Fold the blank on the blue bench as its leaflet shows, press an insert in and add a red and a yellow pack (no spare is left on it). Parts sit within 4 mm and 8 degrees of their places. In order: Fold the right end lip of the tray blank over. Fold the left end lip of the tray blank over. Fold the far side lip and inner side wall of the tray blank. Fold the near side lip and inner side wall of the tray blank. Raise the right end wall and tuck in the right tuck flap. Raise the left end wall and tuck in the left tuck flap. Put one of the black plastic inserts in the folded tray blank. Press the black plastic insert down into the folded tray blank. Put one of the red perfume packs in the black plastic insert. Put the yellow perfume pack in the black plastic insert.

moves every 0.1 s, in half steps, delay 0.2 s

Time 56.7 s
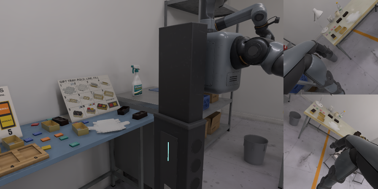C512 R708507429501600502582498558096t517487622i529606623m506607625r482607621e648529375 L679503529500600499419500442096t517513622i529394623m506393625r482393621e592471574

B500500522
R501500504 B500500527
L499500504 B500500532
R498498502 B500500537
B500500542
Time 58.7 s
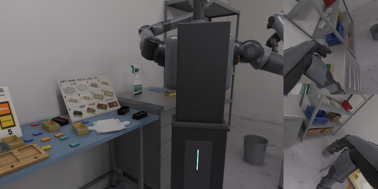C512 R689507545499600502516498599096t517487622i529606623m506607625r482607621e686529461 L597502595500600500485500401096t517513622i529394623m506393625r482393621e507471564

B500500589
B500500588
B500500587
B500500586
L500500498 B500500585
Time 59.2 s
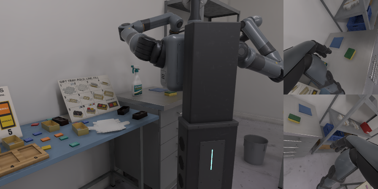C512 R656507582499600502483498599096t517487622i529606623m506607625r482607621e680529501 L553502599501600500518500402096t517513622i529394623m506393625r482393621e478471542

B500500583
B500500580
B500500578
B500500574
B500500572
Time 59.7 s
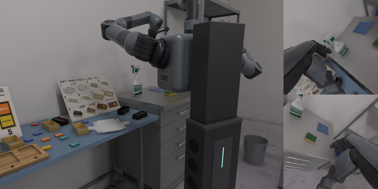C512 R620507604498600501457498590096t517487622i529606623m506607625r482607621e663529536 L516503592501600500544500410096t517513622i529394623m506393625r482393621e458471512

B500500568
B500500564
B500500559
R502500500 L502500500 B500500555
B500501550
